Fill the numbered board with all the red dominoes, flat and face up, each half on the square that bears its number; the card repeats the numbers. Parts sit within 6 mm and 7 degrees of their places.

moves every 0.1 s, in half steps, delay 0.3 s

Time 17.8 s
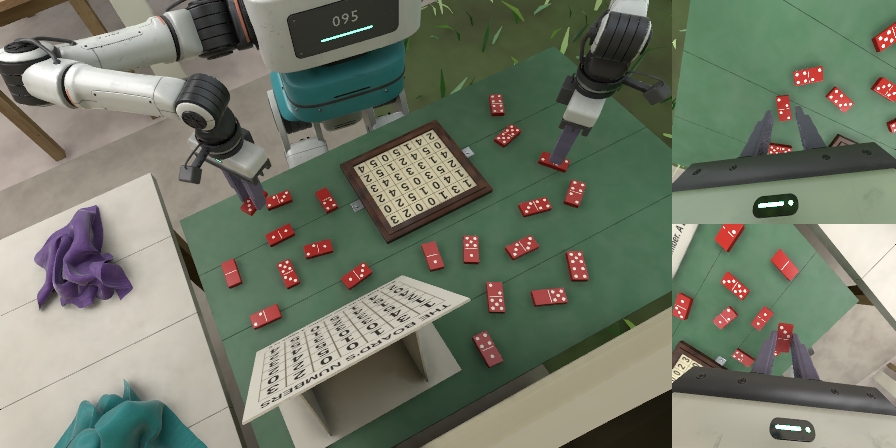C561 R441676362499600500412499548026e367609385 L588685385500600500450500414041e615625455

R624504498499446496500
R625512496501446496500
R625520496500448498500
R620526497499450498500
R608526496499454496500
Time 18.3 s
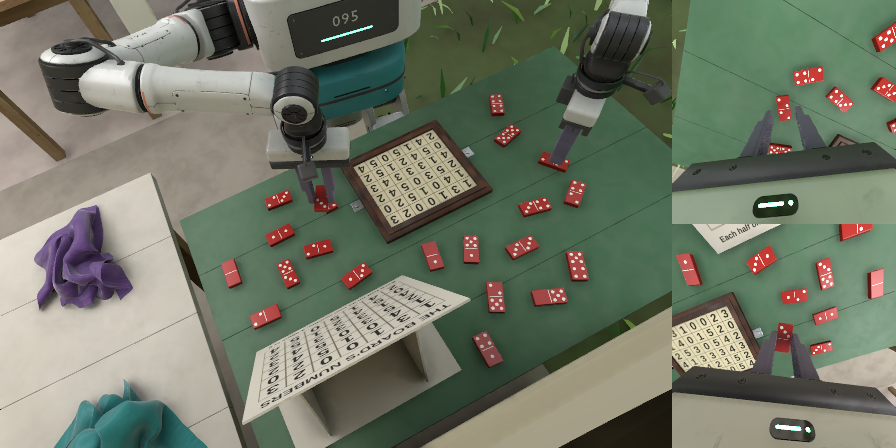C561 R474677361499600500400499499026e398599368 L588685385500600500450500414041e615625455

R583522498501464496500
R554518497500476498500
R528510497499488498500
R509504498
hold
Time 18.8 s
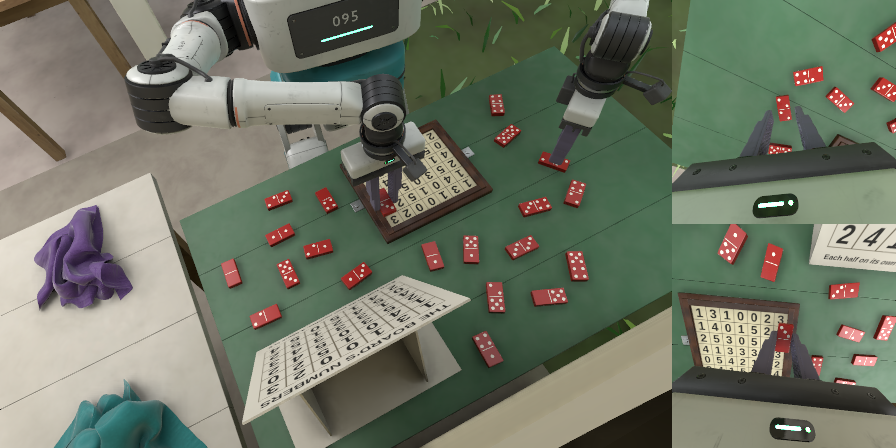C561 R502683361499600500409499459026e427604361 L588685385500600500450500414041e615625455

hold
hold
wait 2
R500510500 L500506500
R500518500e502504499 L500514500
R500520500e504502499 L500520502
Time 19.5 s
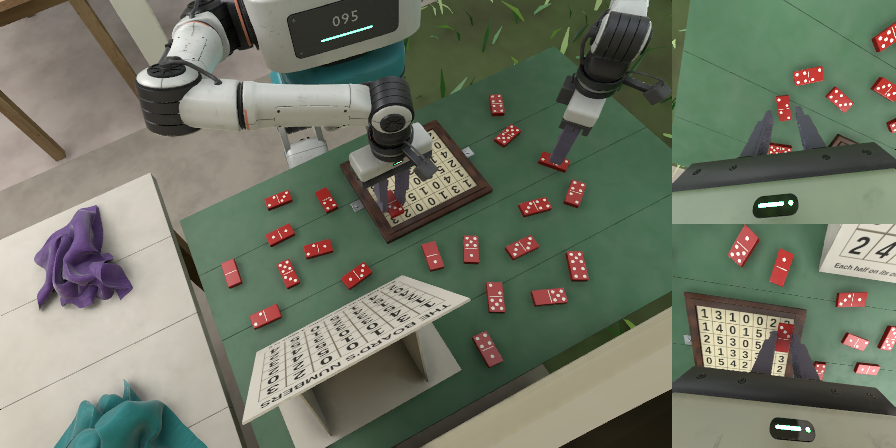C561 R504684360500600500410500457026e429605361 L588685385500600500450500414041e615625455

R500516500500498500500 L500522502500502500500
R500514498 L500524500
R499510496 L500524500
R499506496 L500516500
R497502495 L500510500
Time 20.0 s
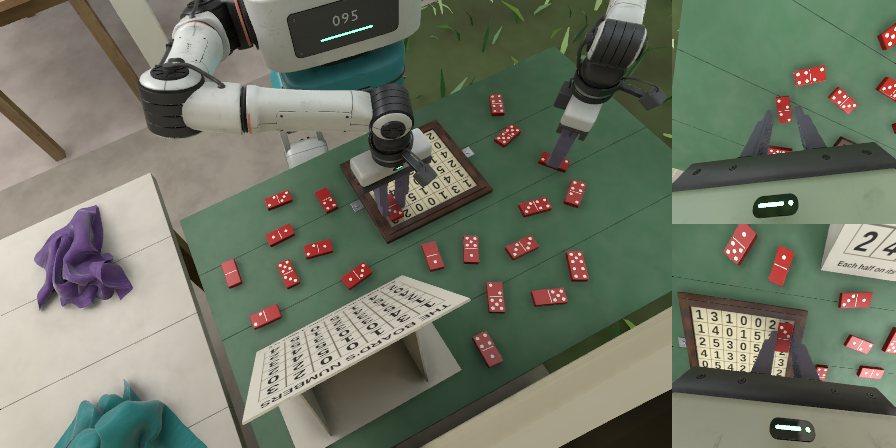C561 R504688360500600500410500456026e430606360 L587689385500600500449500414041e615626455

R499506498 L500506500
R500510498500500500515 L500504500500500500460
R500506500500500500507
hold
hold
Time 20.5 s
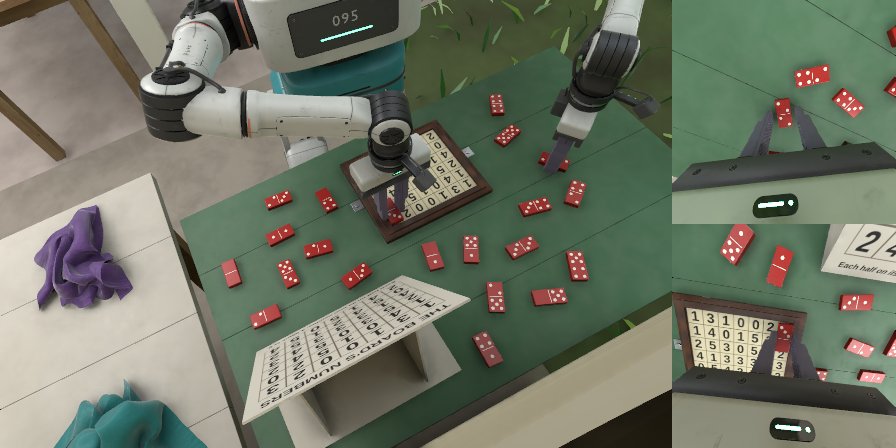C561 R504690359500600500410500456026e430607360 L587693385500600500449500414041e615627455

hold
hold
L500498500
R500492500 L500486500
R498482500 L500472500
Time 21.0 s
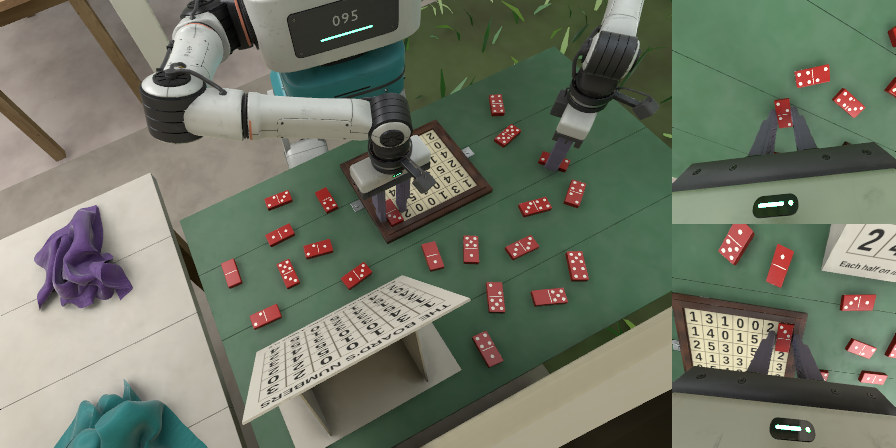C561 R504690359500600500410500456033e430608360 L587694385500600500449500414026e615627455

R493468502 L494456499
R483460504502502500536 L483444496500504500500
R452460511503502503500 L458440487500510500500
R421466517505504503500 L431448480500514500500
R395478525507506504500 L406466472502520500500e478468431
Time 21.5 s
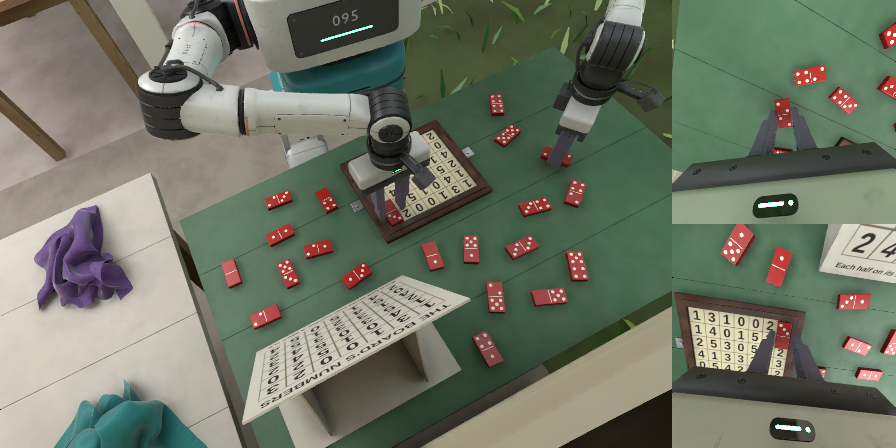C561 R503687359500600500410500456033e429606360 L587688385500600500449500414026e615626455

R377492529507506504500 L390484468502524500500e471466420
R367506530509506504500 L385494465500526500500
R367516530509506504500e378518533 L383500466498526501500
R373522530509506504500e384522543 L383502466500524502500
R384520528509504504500 L385504467500524502500
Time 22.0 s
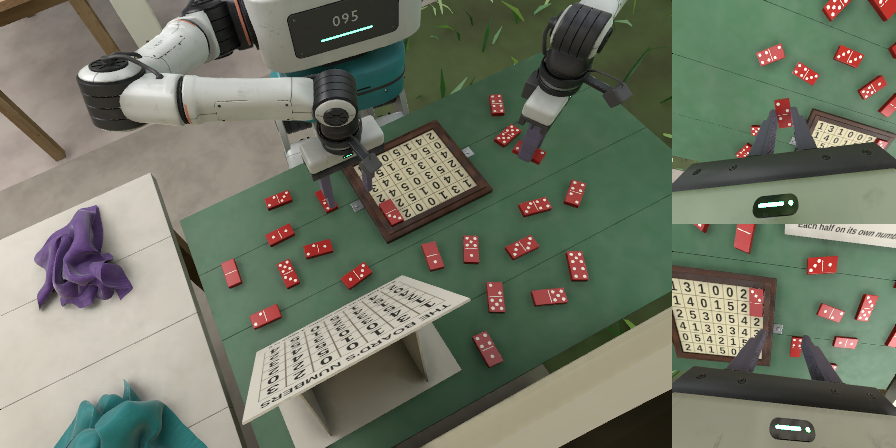C561 R480679365498600504408500460069e407603363 L567677379500600501436501423026e610618439

R410518523507504504500 L385512465500526502500
R441514514505502505500 L387518465500526502500
R469510507 L390522468500524502500
R489506501501500502500 L398524470498522501500e424500440
L423522477498516501500
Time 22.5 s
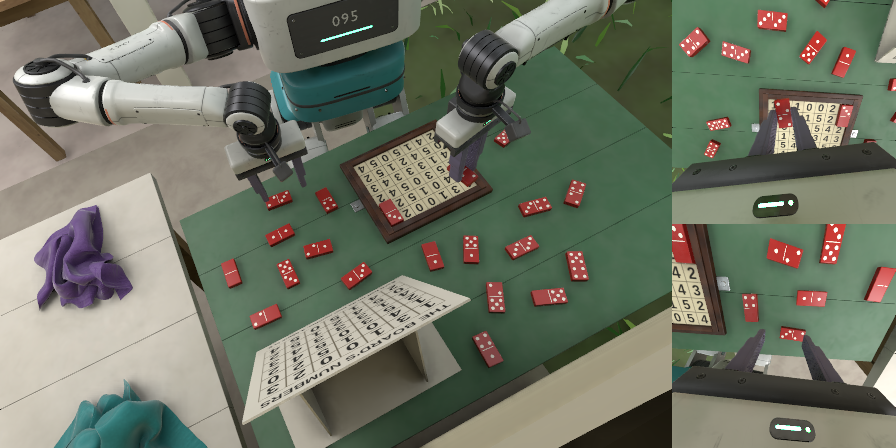C561 R449684372497599511407501464069e377610375 L535678370501600501420501441026e594614415

L452516484498510501500
L477510492500506502500
L493504496
hold
hold
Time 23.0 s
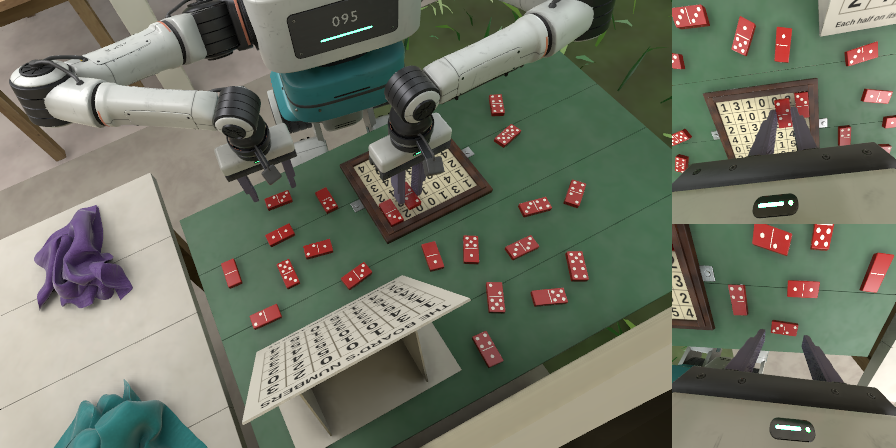C561 R445685373495599513407500464069e374612376 L511683364500600500410500456026e577615400

hold
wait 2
R500506500 L502508500
R500514498 L502516500
R500520498 L500520500
R502524500 L500518500
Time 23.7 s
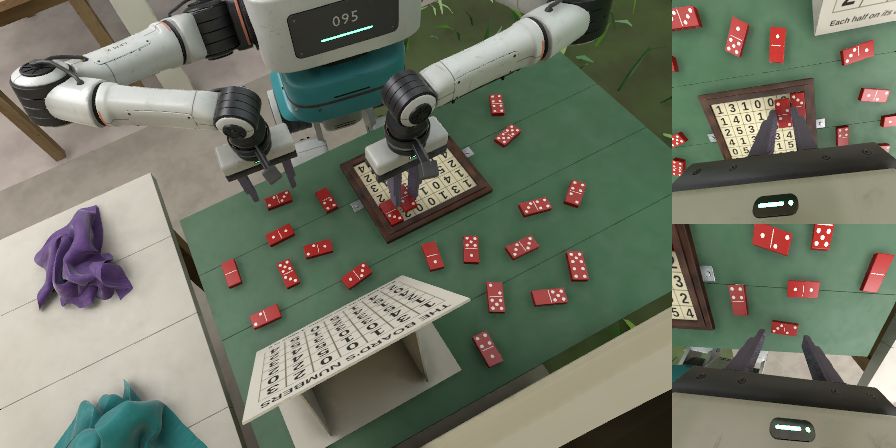C561 R445685373495599513407500464069e374612376 L510684363500600500410500457026e576616400

R502524500 L498514500
R500522500 L499508498
R500516500 L499504496
R500512500 L499504496
L499504498
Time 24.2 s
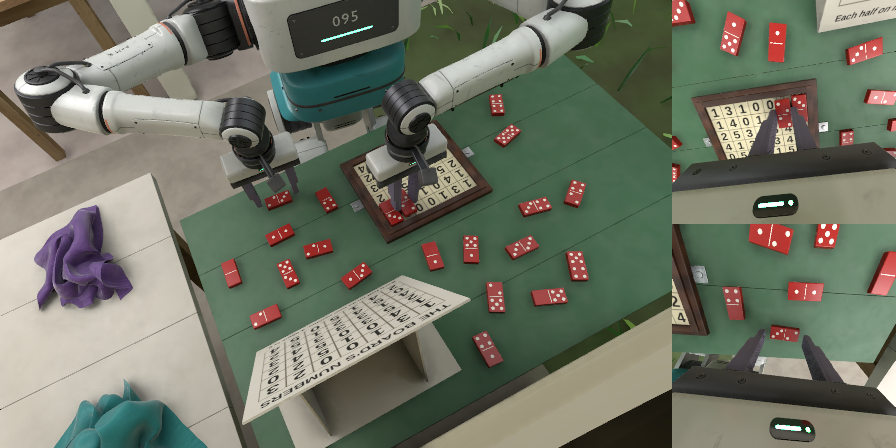C561 R445691373495599513407500464069e375614375 L510689363500600500410500457026e576618399

R500502500500500500460 L499502498498500500514
R500500500500500500460 L500500500498500500507
R500500500500500500460 L500500500
hold
R500500500500500500460
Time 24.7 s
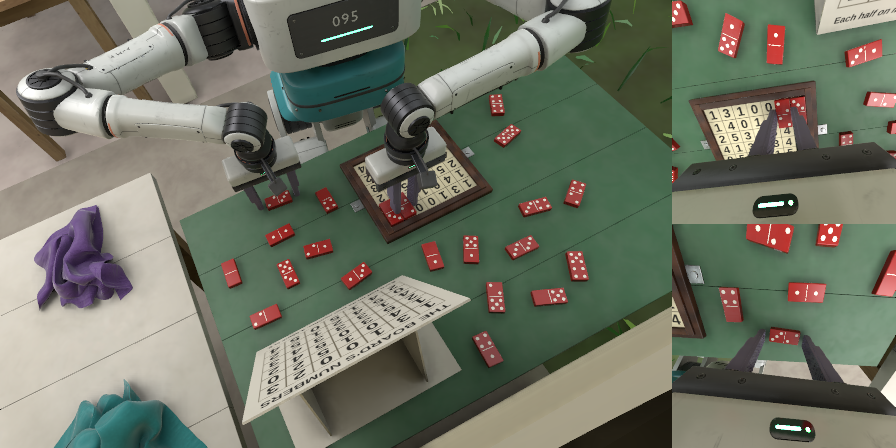C561 R445693373495599513407500464069e375615375 L510689362500600500410500456026e576619399

R500500500500500500490
R500500500500500500490
R500500500500500500490
R500498500 L500498500
R500488500 L500490500
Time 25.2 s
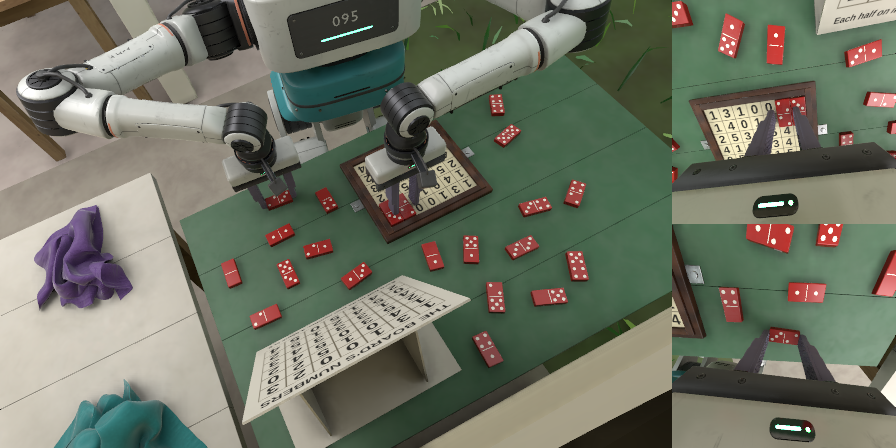C561 R445693373495599513407500464054e375615375 L510689362500600499410500456033e576618399

R500476500 L500480502
R504460499500496500500 L505468505502500500500
R513450499500488500500 L511458513504502501508
R533448500500470500500e541464484 L530458534506508501500
R556454500500450500500e567458470 L551464560507514504500
R576470501502432500500e591466459 L569476579511516505500
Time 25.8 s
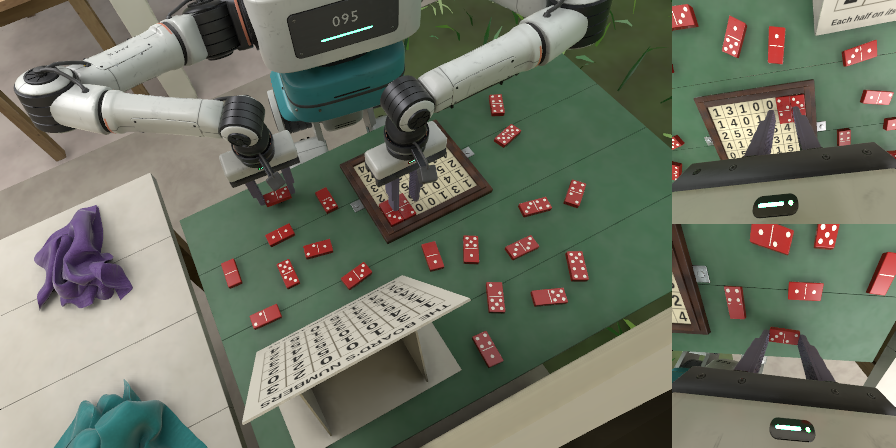C561 R445688373495599512407500463054e375613375 L510685363500600500410500457033e576617400

R589486500502420500500 L580488592515520506500
R595496499500414500500 L582496599517522504500
R595502501499414498500 L584500602518522502500e573516580
R593508501499414498500 L584502600518522502500e563516584
R593514499500416498500 L584504600518520502500e559520591
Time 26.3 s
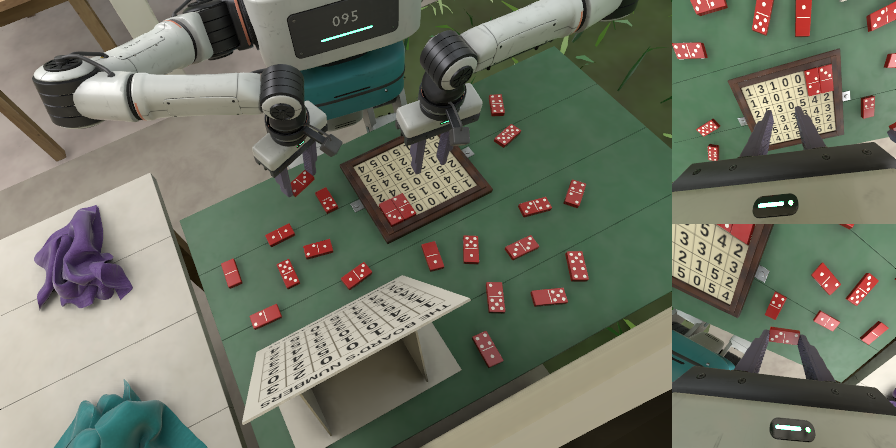C561 R462678373488599509437500422054e395605366 L525677380497600508405499469041e592616412

R591518498500418498500 L586512602518520501500e551524593
R583518498500424498500 L584520602518522501500e542528595
R562516499499444498500 L581524597518522501500
R539512500499464498500 L575524587516520500500
R519508499500482498500 L555522568513514499500
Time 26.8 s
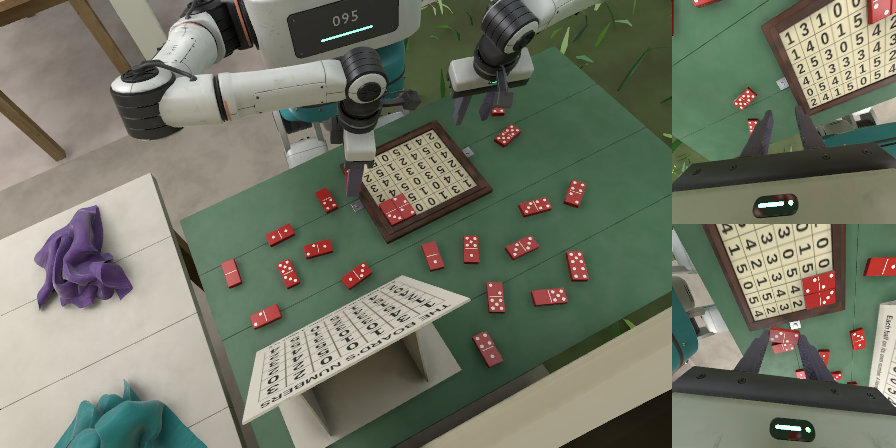C561 R487681373485599498514500401054e424606360 L548678407497597523401500488041e610621437

R507504498500494498500 L536516544509510498500
L519510521507506498500
R498500500500500500500 L507506506
L502502500
hold
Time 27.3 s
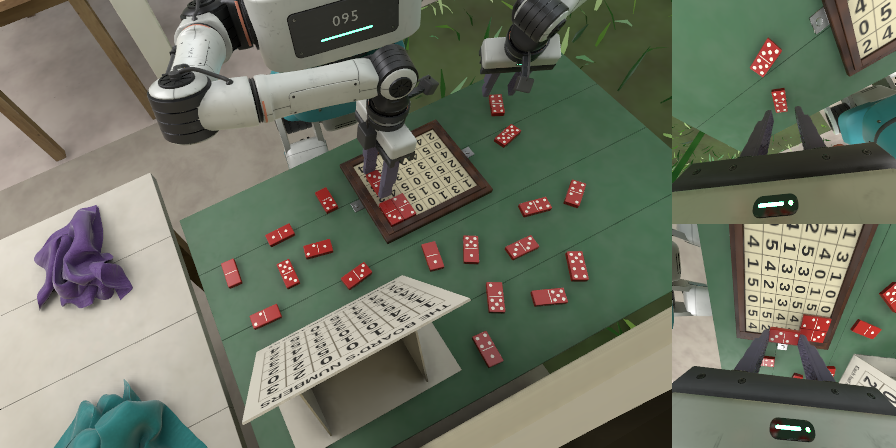C561 R497684372488599494544500410054e433609360 L565684427501594534400499503041e616628458

hold
R500500500
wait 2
R500508500 L500508500
R500516500 L500514500
R500520500 L500520500
R500518500 L498524500
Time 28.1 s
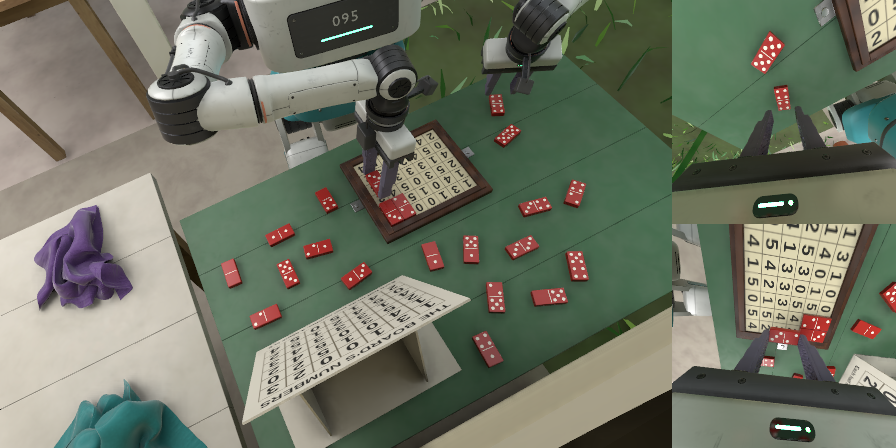C561 R497684372488599494544500410054e433609360 L566684428502593536400500504041e616628459

R500514500 L500524500
R499510498 L500522500
R499506496 L500516500
R499502496 L500512500
R499502496
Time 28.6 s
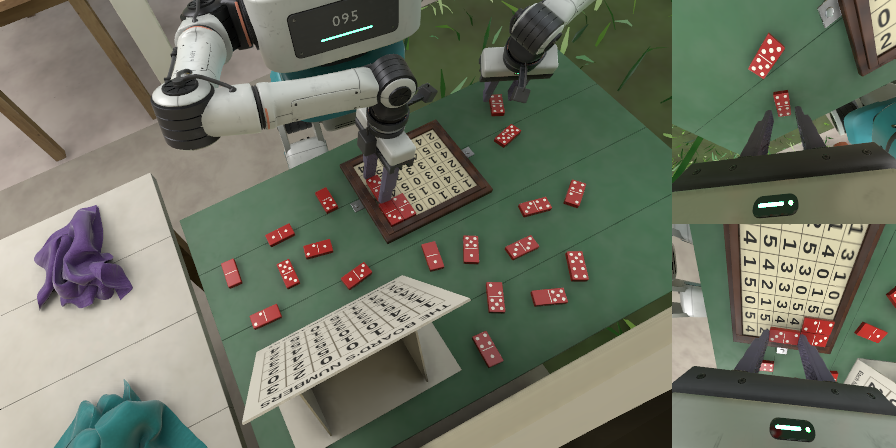C561 R497688372488599494544500410054e433611359 L566690428502593536400500504041e616630459

R499502498500500500515 L500502500500498500460
R500502500500500500507
L500500500500500500500
hold
hold
